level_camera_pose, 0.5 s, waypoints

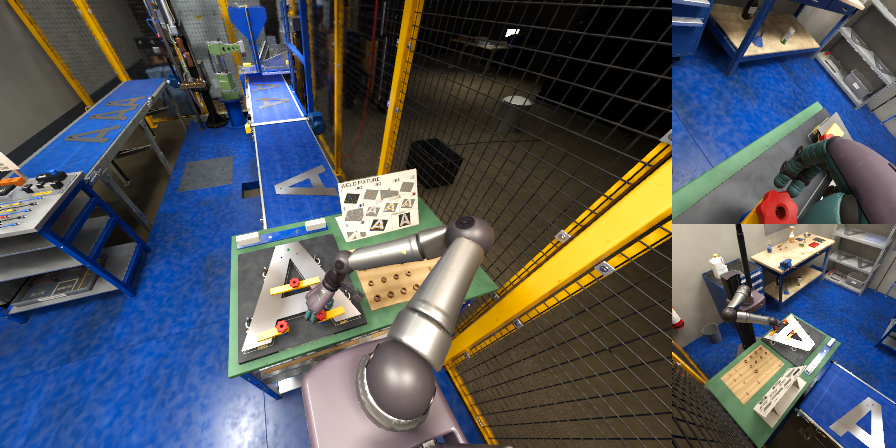R -53 803 322, 0 100 1, -79 1 -61, 48, tips 15 15 124, 24 78 125, 6 78 125, -10 40 66, -22 39 60. Base. Camera 895, 0 72 69, 100 0 0
R487701331500600501421501439048t500500500i500500500m500500500r500500500l500500500 B500500500

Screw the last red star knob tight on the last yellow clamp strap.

R487701331500600500534500406048m500501500
